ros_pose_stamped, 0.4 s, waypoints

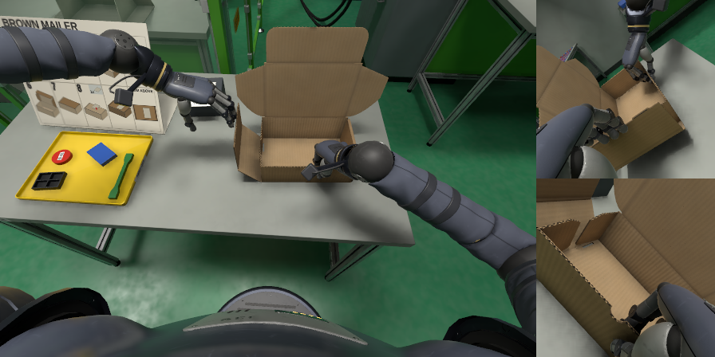R 473 -110 852, 3 1 -100, 95 30 3, 0, tips 18 39 124, 22 51 126, 7 48 124, -11 45 120, -27 49 109. L 529 171 954, 1 -17 -99, -10 98 -17, 83, tips 15 2 124, 21 -96 125, 4 -96 125, -12 -96 122, -28 -97 106. Camera 115 5 1382, 53 3 -85, 6 -100 0
right_pose: {position: {x: 0.4727, y: -0.1103, z: 0.8517}, orientation: {x: 0.594, y: 0.805, z: 0.013, w: 0.011}}
right_gripper: {position: 0.0000}
right_thumb: {thumb_x: 0.0176, thumb_y: 0.0390, thumb_z: 0.1235}
right_index: {index_x: 0.0217, index_y: 0.0513, index_z: 0.1257}
right_middle: {middle_x: 0.0066, middle_y: 0.0484, middle_z: 0.1239}
right_ring: {ring_x: -0.0114, ring_y: 0.0448, ring_z: 0.1200}
right_little: {little_x: -0.0275, little_y: 0.0486, little_z: 0.1093}
left_pose: {position: {x: 0.5289, y: 0.1712, z: 0.9536}, orientation: {x: -0.048, y: 0.995, z: -0.083, w: 0.002}}
left_gripper: {position: 0.0830}
left_thumb: {thumb_x: 0.0147, thumb_y: 0.0022, thumb_z: 0.1243}
left_index: {index_x: 0.0211, index_y: -0.0957, index_z: 0.1253}
left_middle: {middle_x: 0.0041, middle_y: -0.0961, middle_z: 0.1255}
left_ring: {ring_x: -0.0122, ring_y: -0.0962, ring_z: 0.1219}
left_little: {little_x: -0.0281, little_y: -0.0968, little_z: 0.1063}

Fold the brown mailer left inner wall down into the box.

right_pose: {position: {x: 0.4715, y: -0.1106, z: 0.8387}, orientation: {x: 0.593, y: 0.805, z: 0.006, w: 0.006}}
right_gripper: {position: 0.0002}
right_thumb: {thumb_x: 0.0210, thumb_y: 0.0781, thumb_z: 0.0999}
right_index: {index_x: 0.0181, index_y: 0.0275, index_z: 0.1130}
right_middle: {middle_x: 0.0048, middle_y: 0.0392, middle_z: 0.1188}
right_ring: {ring_x: -0.0110, ring_y: 0.0422, ring_z: 0.1186}
left_pose: {position: {x: 0.5311, y: 0.1761, z: 0.9485}, orientation: {x: -0.048, y: 0.995, z: -0.085, w: 0.001}}
left_gripper: {position: 0.0831}
left_thumb: {thumb_x: 0.0148, thumb_y: 0.0017, thumb_z: 0.1241}
left_index: {index_x: 0.0211, index_y: -0.0959, index_z: 0.1253}
left_middle: {middle_x: 0.0041, middle_y: -0.0957, middle_z: 0.1255}
left_ring: {ring_x: -0.0121, ring_y: -0.0964, ring_z: 0.1218}
left_little: {little_x: -0.0280, little_y: -0.0968, little_z: 0.1066}
